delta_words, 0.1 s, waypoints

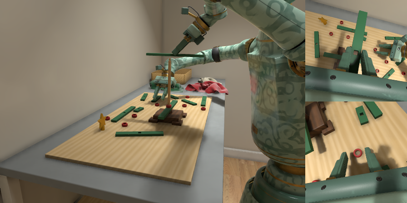R 33 285 1121, -36 73 -58, -84 2 54, 40. L 96 41 917, -66 72 21, 30 0 95, 23. Base. Camera 341, 0 26 96, 100 0 0

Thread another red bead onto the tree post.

R left 7 down 21 near 11 tipaway 0 L left 18 down 9 near 9 cw 1 close 23 B500500500
